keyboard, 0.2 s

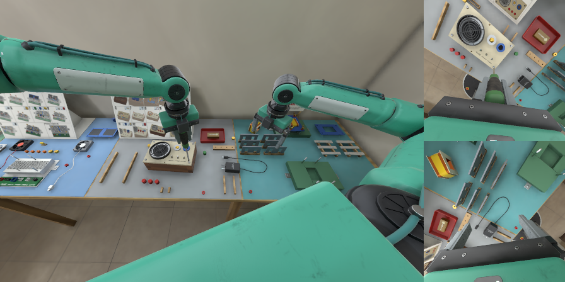R 221 427 397, 0 100 0, 64 0 -77, 110. L -102 380 344, -2 100 3, 92 0 40, 29. Base. Head -20 49. Camera 611, 0 75 66, 100 0 0

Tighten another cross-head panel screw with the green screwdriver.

L> a2 f1 s1 q25 x29
